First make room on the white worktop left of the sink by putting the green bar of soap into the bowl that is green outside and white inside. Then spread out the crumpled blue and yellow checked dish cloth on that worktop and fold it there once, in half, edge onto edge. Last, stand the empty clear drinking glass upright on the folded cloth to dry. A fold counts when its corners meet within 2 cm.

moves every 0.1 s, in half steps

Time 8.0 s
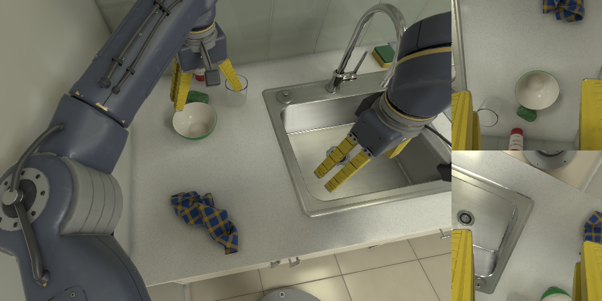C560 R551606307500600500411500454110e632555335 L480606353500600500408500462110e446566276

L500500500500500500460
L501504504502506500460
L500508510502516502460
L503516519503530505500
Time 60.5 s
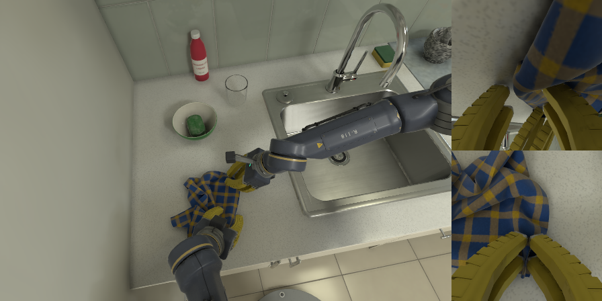C560 R493676331444582510518500598002e607599336 L489675302524579557408500540037e495685205

L500506500498500500463
hold
hold
hold
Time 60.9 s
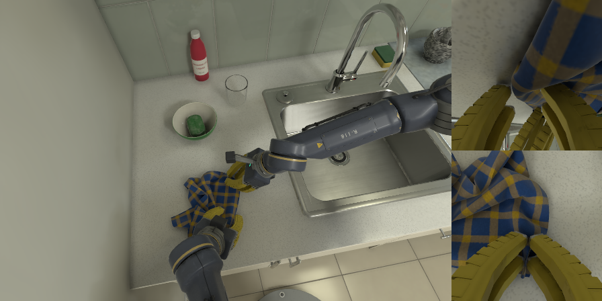C560 R493676331444582510518500598002e607599336 L489676302524579557408499540028e494685205

hold
L500506500
hold
hold
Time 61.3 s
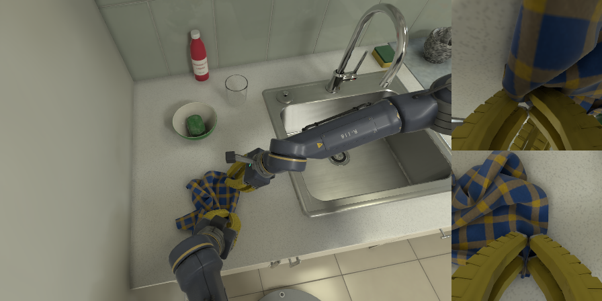C560 R493676331444582510518500598002e607599336 L489676302524579556408500540000e495685205

hold
hold
hold
hold
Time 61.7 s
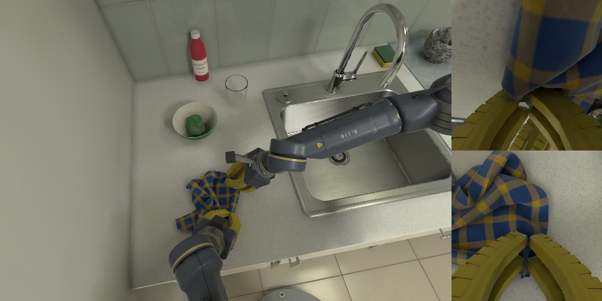C560 R493676331444582510518500598002e607599336 L489676302524579556408500540000e495685205

hold
hold
hold
hold
hold
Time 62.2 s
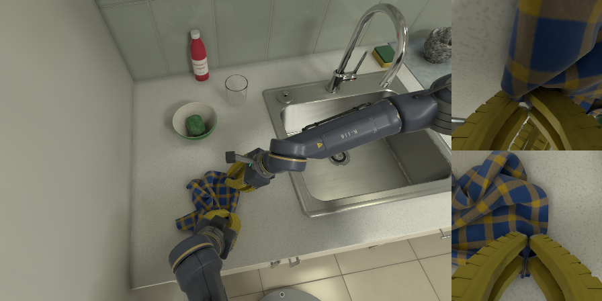C560 R493676331444582510518500598002e607599336 L489676302524579556408500540000e495685205

hold
hold
hold
hold
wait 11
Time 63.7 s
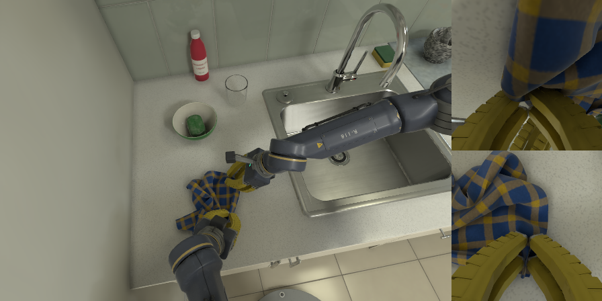C560 R493676331444582510518500598002e607599336 L489676302524579556408500540000e494685205

hold
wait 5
R500496500 L500492500
R498488498 L500482502
R496478497 L499468504e486494522
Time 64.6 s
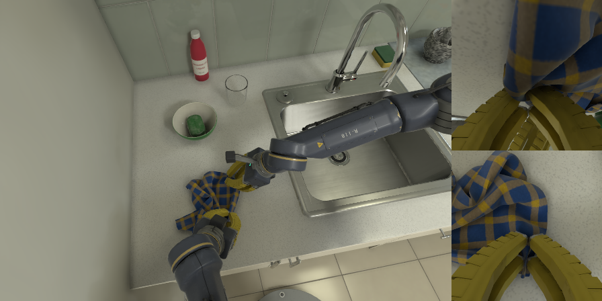C560 R493676331444582510518500598002e607599336 L489675302524579556408500540000e493684207

R499472496 L499462504e481492527
R498472498 L499464504e478492525
R498478498 L498474502
R498488498 L500486502
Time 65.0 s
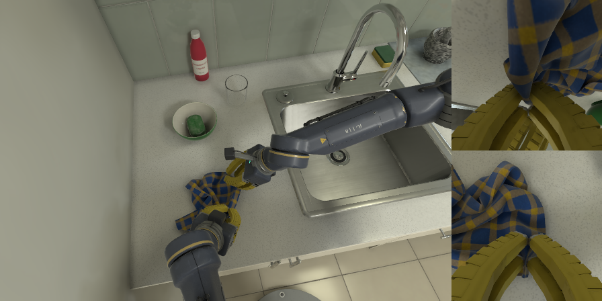C560 R492670331444582510518500598002e607595337 L489667302524579556408500539000e489683211

hold
L500500500
hold
hold
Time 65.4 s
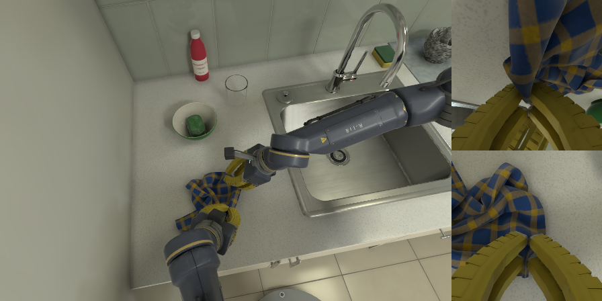C560 R492669330444582510518500598002e607595337 L489666303524579556408500540000e488683212

hold
hold
hold
hold
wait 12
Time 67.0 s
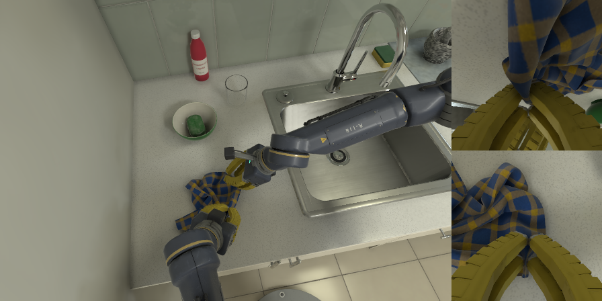C560 R492669330444582510518500598002e607595337 L489666302524579556408500540000e488683212

hold
R500490500 L500488502502500500500e483496503
R502478502 L500476502e461492506
R502464502500502500500 L498462500502500498500e438484510
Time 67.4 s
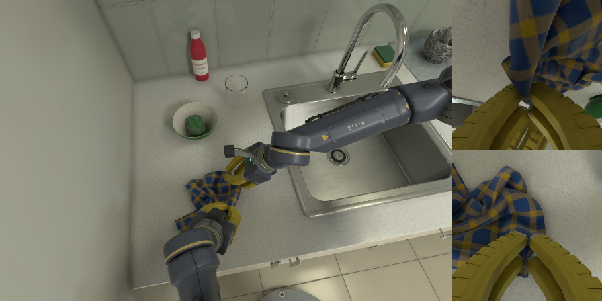C560 R492666331444582510518500598002e607593337 L489663303524579557408500539000e484682212

R502454502500504500500 L498450502505500497500e434480517
R502448502500504500500 L496444501505502497500e427474522
R502446502500504500500 L498440502505502497500e409464521
R502446502500504500500 L498442502505500497500
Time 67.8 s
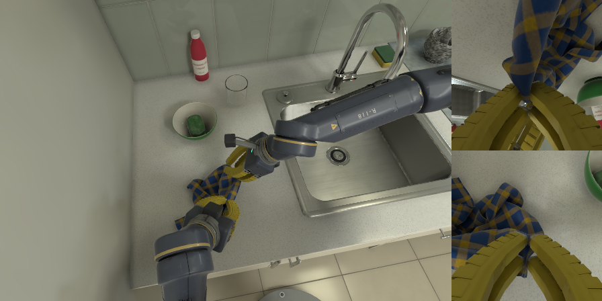C560 R493655331444582512522500598002e608586338 L488651303525576560408500540000e468676216

R502450500 L498446502505500497500
R502462502500502500500 L498458502
R500474502 L498470502502502498500
R500486500 L500484500
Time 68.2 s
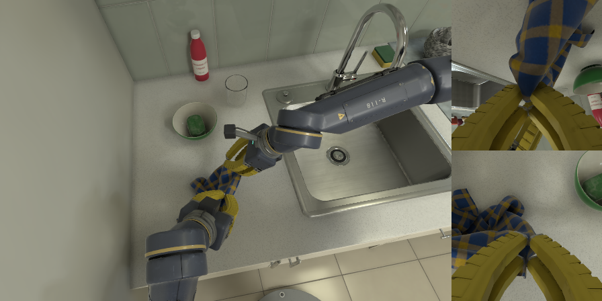C560 R493647331444582513523500597002e609581339 L488643303526575561408500540000e457670220

hold
L500500500
hold
hold
hold
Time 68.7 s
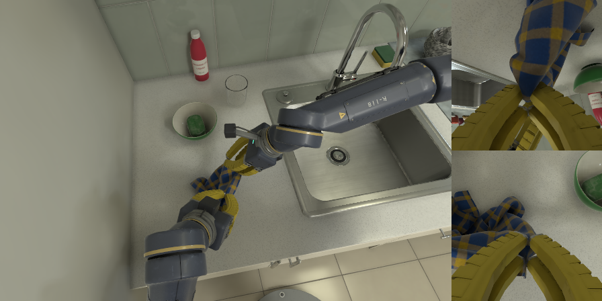C560 R493647331444582513523500597002e609580339 L488642303527574561408500540000e456669221

hold
hold
hold
hold
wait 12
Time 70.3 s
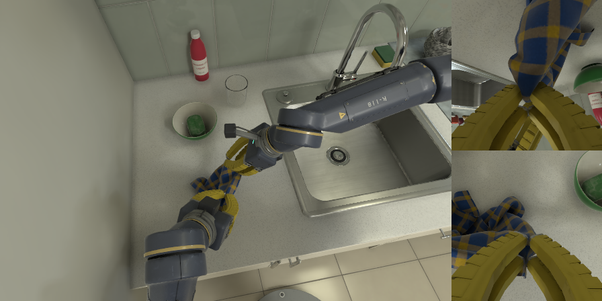C560 R493647331444582513523500597002e609580339 L488642303527574561408500540000e456669221

hold
hold
hold
hold
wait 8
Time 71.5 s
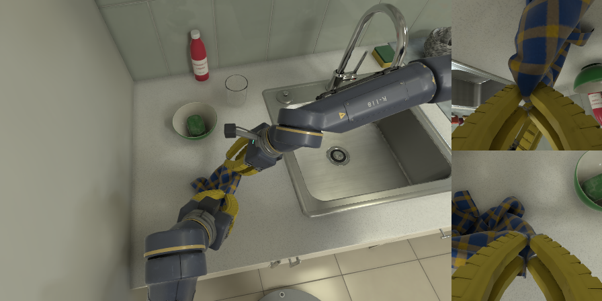C560 R493647331444582513523500597002e609580339 L488642303527574561408500540000e456669221

hold
hold
hold
hold
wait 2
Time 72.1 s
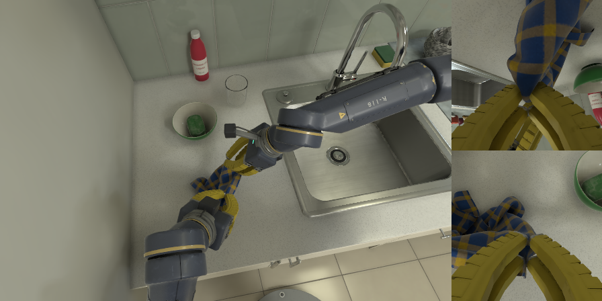C560 R493647331444582513523500597002e609580339 L488642303527574561408500540000e456669221

hold
hold
hold
hold
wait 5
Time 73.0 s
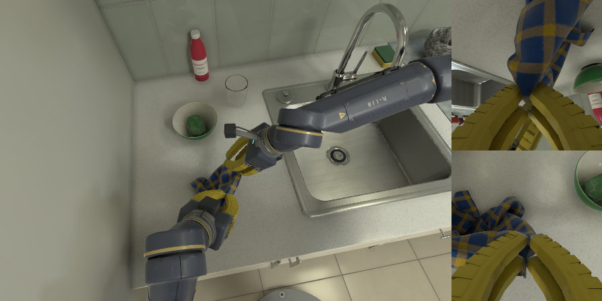C560 R493647331444582513523500597002e609580339 L488642303527574561408500540000e456669221

hold
hold
hold
hold
hold
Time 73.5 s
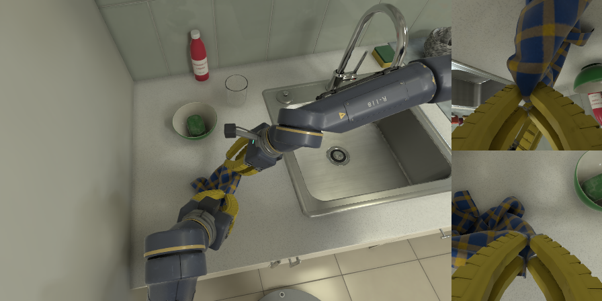C560 R493647331444582513523500597002e609580339 L488642303527574561408500540000e456669221

hold
hold
hold
hold
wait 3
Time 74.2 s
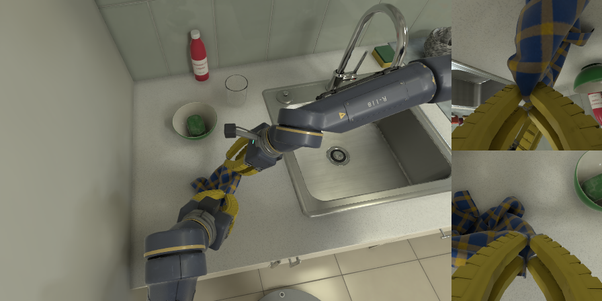C560 R493647331444582513523500597002e609580339 L488642303527574561408500540000e456669221

hold
hold
hold
hold
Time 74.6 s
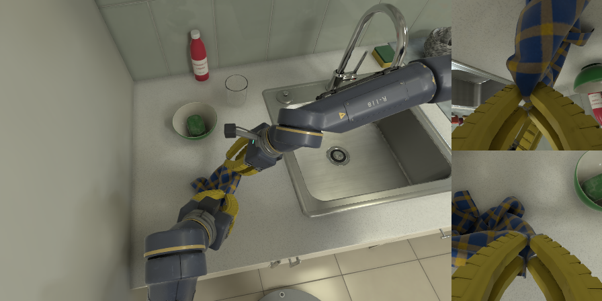C560 R493647331444582513523500597002e609580339 L488642303527574561408500540000e456669221

hold
hold
hold
hold
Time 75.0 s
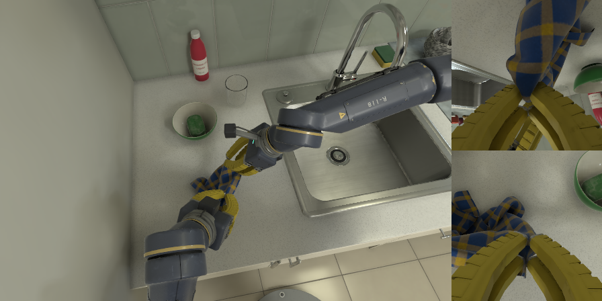C560 R493647331444582513523500597002e609580339 L488642303527574561408500540000e456669221

hold
hold
hold
hold
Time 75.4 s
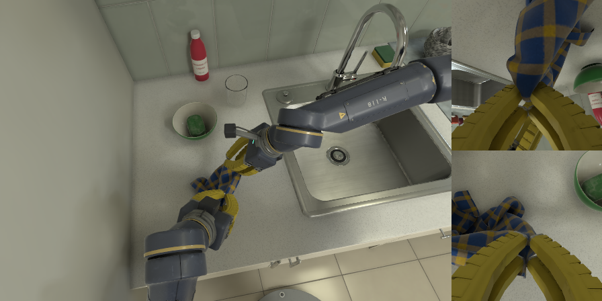C560 R493647331444582513523500597002e609580339 L488642303527574561408500540000e456669221

hold
hold
hold
hold
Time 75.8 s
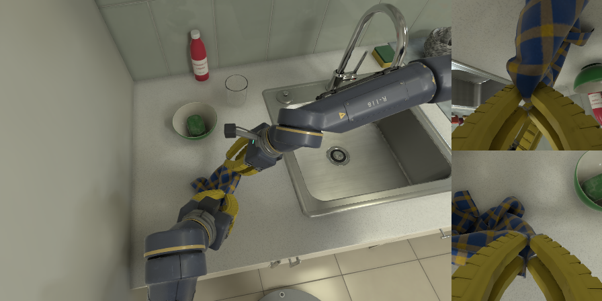C560 R493647331444582513523500597002e609580339 L488642303527574561408500540000e456669221

hold
hold
hold
hold
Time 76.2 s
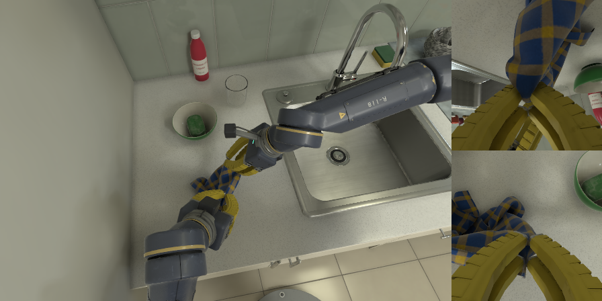C560 R493647331444582513523500597002e609580339 L488642303527574561408500540000e456669221

hold
hold
hold
hold
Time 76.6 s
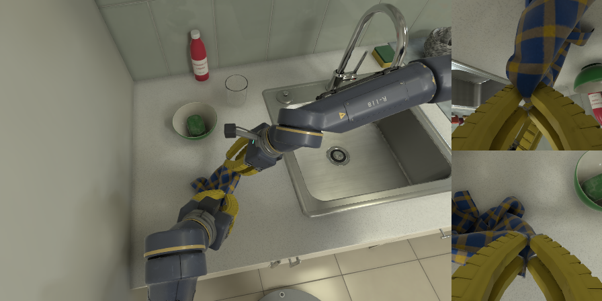C560 R493647331444582513523500597002e609580339 L488642303527574561408500540000e456669221

hold
hold
hold
hold
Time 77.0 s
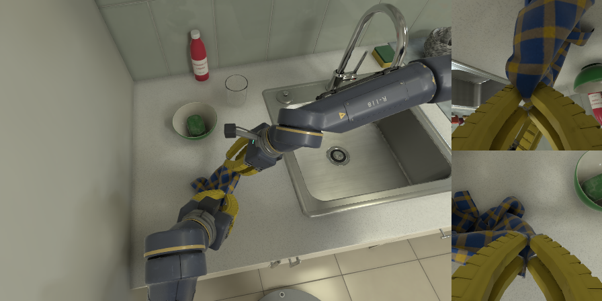C560 R493647331444582513523500597002e609580339 L488642303527574561408500540000e456669221

hold
hold
hold
hold
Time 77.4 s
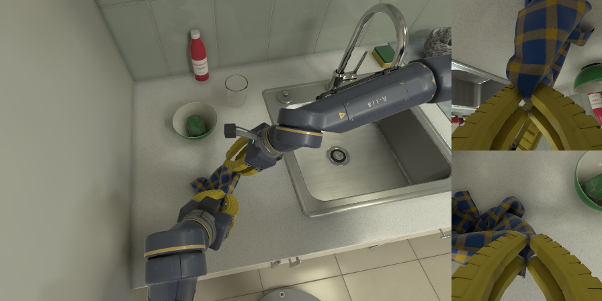C560 R493647331444582513523500597002e609580339 L488642303527574561408500540000e456669221

hold
hold
hold
hold
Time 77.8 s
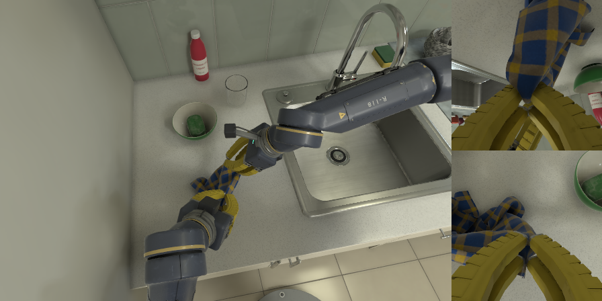C560 R493647331444582513523500597002e609580339 L488642303527574561408500540000e456669221

hold
hold
hold
hold
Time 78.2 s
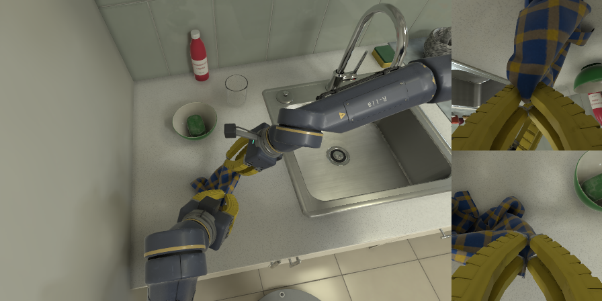C560 R493647331444582513523500597002e609580339 L488642303527574561408500540000e456669221

hold
hold
hold
hold
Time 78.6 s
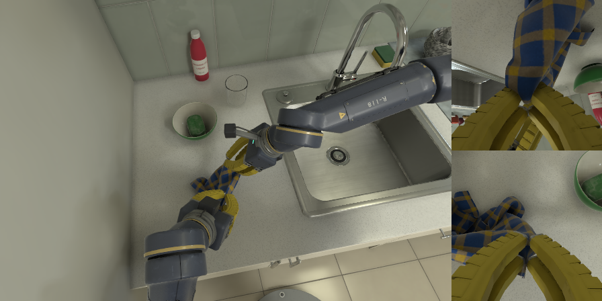C560 R493647331444582513523500597002e609580339 L488642303527574561408500540000e456669221

hold
hold
hold
hold
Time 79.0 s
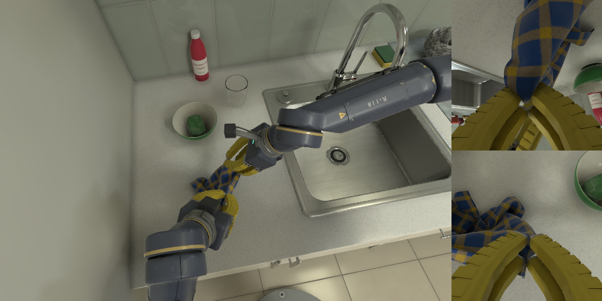C560 R493647331444582513523500597002e609580339 L488642303527574561408500540000e456669221

hold
hold
hold
hold
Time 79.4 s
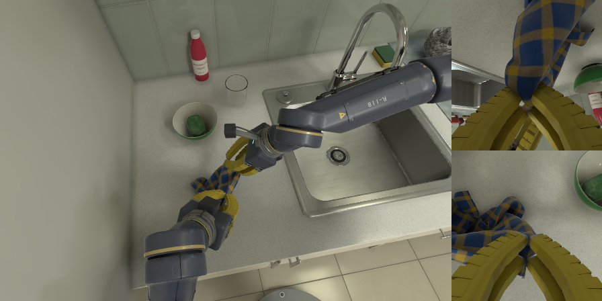C560 R493647331444582513523500597002e609580339 L488642303527574561408500540000e456669221

hold
hold
hold
hold
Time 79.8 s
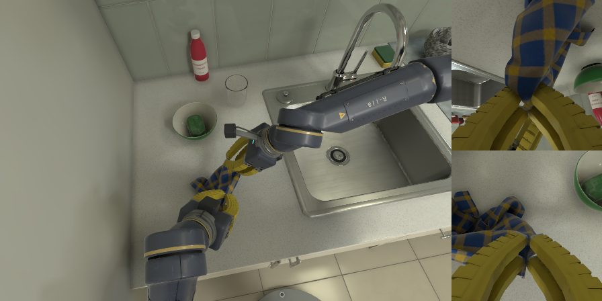C560 R493647331444582513523500597003e609580339 L488642303527574561408500540000e456669221

hold
hold
hold
hold
hold
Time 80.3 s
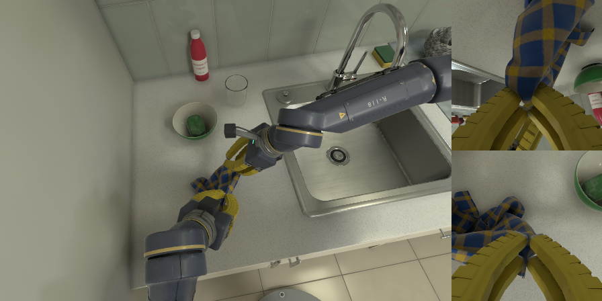C560 R493647331444582513523500597003e609580339 L488642303527574561408500540000e456669221

hold
hold
hold
hold
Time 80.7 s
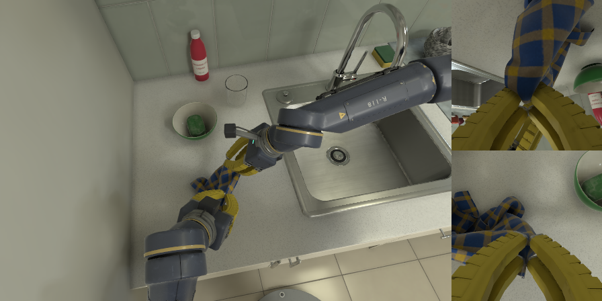C560 R493647331444582513523500597003e609580339 L488642303527574561408500540000e456669221

hold
hold
hold
hold
